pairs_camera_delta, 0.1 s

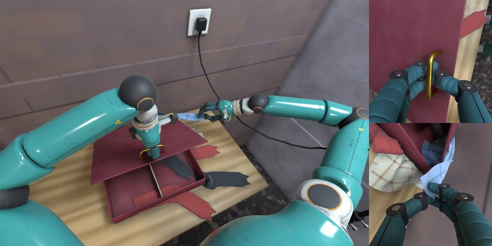R 76 -36 785, -83 14 55, -47 -70 -53, 0, tips 0 -2 145, 12 3 147, -12 3 146. L -94 83 536, -2 59 80, 42 73 -53, 0, tips 0 1 142, 12 3 144, -12 5 143. Base. Camera 1447, 8 -65 -75

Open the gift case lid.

R: position x=+7 y=-2 z=+2 thumb thumb_x=+0 thumb_y=+32 thumb_z=-24 index index_x=+0 index_y=-29 index_z=-18 middle middle_x=+0 middle_y=-24 middle_z=-14 | L: position x=+0 y=+0 z=+0 rotation rx=+0.0 ry=+0.0 rz=-0.1 grip=+1 thumb thumb_x=+0 thumb_y=-24 thumb_z=-17 index index_x=+0 index_y=+20 index_z=-13 middle middle_x=+0 middle_y=+17 middle_z=-11 | base forward=+0 left=+0 turn_left=+0.0
